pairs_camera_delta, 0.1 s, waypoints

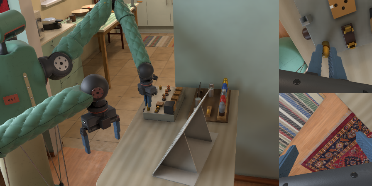R -126 170 1136, 7 89 44, 78 -32 53, 110. L 49 64 1879, 8 89 45, 63 30 -71, 13. Base. Camera 972, -8 -89 -44

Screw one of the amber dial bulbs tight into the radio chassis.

R: position x=+0 y=+0 z=+0 rotation rx=+0.0 ry=+0.0 rz=-0.1 | L: rotation rx=+3.0 ry=+35.5 rz=+17.9 grip=-4 | base forward=+0 left=+0 turn_left=+0.0
